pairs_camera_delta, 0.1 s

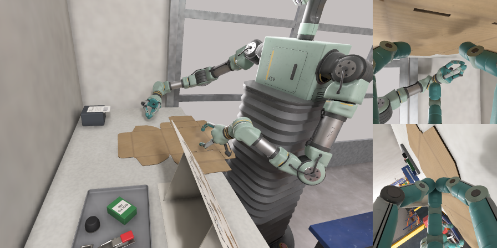R -213 -48 1175, -19 76 -61, 78 50 38, 2, tips 0 -8 147, 8 5 147, -8 5 147. L 96 68 999, -53 21 82, -55 65 -52, 67, tips 0 41 147, 35 -20 147, -36 -21 147. Base. Camera 549, 8 -89 -44

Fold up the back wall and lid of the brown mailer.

R: position x=+1 y=+3 z=+0 rotation rx=+0.9 ry=-5.8 rz=+1.6 grip=-2 thumb thumb_x=+0 thumb_y=+2 thumb_z=-1 index index_x=-2 index_y=-1 index_z=-1 middle middle_x=+2 middle_y=-1 middle_z=-1 | L: position x=-2 y=+14 z=+8 rotation rx=+0.2 ry=+0.0 rz=-0.1 grip=+1 thumb thumb_x=+0 thumb_y=+0 thumb_z=+0 index index_x=+0 index_y=+0 index_z=+0 middle middle_x=+0 middle_y=+0 middle_z=+0 | base forward=+0 left=+0 turn_left=+0.0
